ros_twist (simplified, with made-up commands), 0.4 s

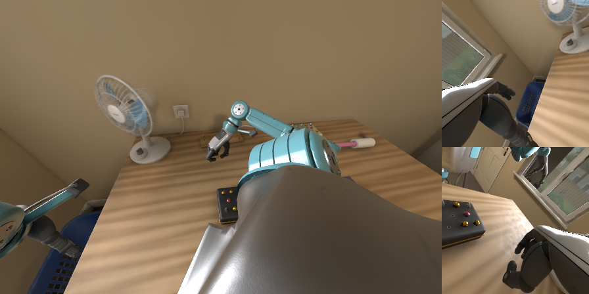R 300 -475 101, 3 5 -100, 60 80 6, 10, tips 18 29 106, 17 65 108, 6 44 74. L 471 -43 226, 0 0 -100, -100 0 0, 96, tips 15 12 123, 21 -106 124, 4 -106 125. Base. Head -68 42. Camera 123 -78 562, 28 -69 -67, -93 -38 0

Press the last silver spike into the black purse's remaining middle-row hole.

right_twist: {linear: {x: 0.106, y: -0.129, z: 0.000}, angular: {x: -0.01, y: 0.00, z: -0.71}}
right_gripper: {position: 0.010}
right_thumb: {thumb_x: 0.000, thumb_y: 0.000, thumb_z: 0.000}
right_index: {index_x: 0.000, index_y: 0.000, index_z: 0.000}
right_middle: {middle_x: 0.000, middle_y: 0.000, middle_z: 0.000}
left_twist: {linear: {x: 0.000, y: 0.000, z: 0.000}, angular: {x: 0.00, y: 0.00, z: 0.00}}
left_gripper: {position: 0.096}
left_thumb: {thumb_x: 0.000, thumb_y: 0.000, thumb_z: 0.000}
left_index: {index_x: 0.000, index_y: 0.000, index_z: 0.000}
left_middle: {middle_x: 0.000, middle_y: 0.000, middle_z: 0.000}
cmd_vel: {linear: {x: 0.000, y: 0.000}, angular: {z: 0.000}}
head: {pan: 0.00, tilt: 0.00}
